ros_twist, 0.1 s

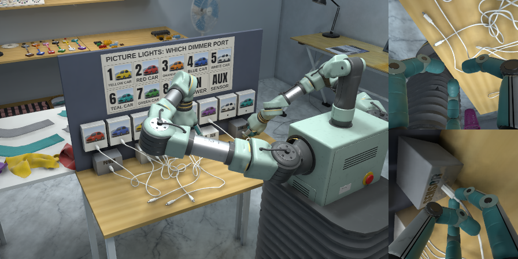R 621 -128 38, 61 7 -79, -79 13 -60, 17, tips 0 28 101, 9 6 147, -8 6 147. L 421 326 208, 0 1 -100, 100 -3 0, 28, tips 0 22 132, 19 -11 132, -19 -11 132. Base. Camera -649 927 924, 76 -46 -47, -51 -86 0

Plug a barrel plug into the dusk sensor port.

right_twist: {linear: {x: 0.005, y: 0.001, z: 0.001}, angular: {x: 0.00, y: 0.00, z: 0.00}}
right_gripper: {position: 0.002}
right_thumb: {thumb_x: 0.000, thumb_y: 0.000, thumb_z: 0.000}
right_index: {index_x: 0.000, index_y: 0.000, index_z: 0.000}
right_middle: {middle_x: 0.000, middle_y: 0.000, middle_z: 0.000}
left_twist: {linear: {x: 0.000, y: 0.000, z: 0.000}, angular: {x: 0.00, y: 0.00, z: 0.00}}
left_gripper: {position: 0.028}
left_thumb: {thumb_x: 0.000, thumb_y: 0.000, thumb_z: 0.000}
left_index: {index_x: 0.000, index_y: 0.000, index_z: 0.000}
left_middle: {middle_x: 0.000, middle_y: 0.000, middle_z: 0.000}
cmd_vel: {linear: {x: 0.000, y: 0.000}, angular: {z: 0.00}}
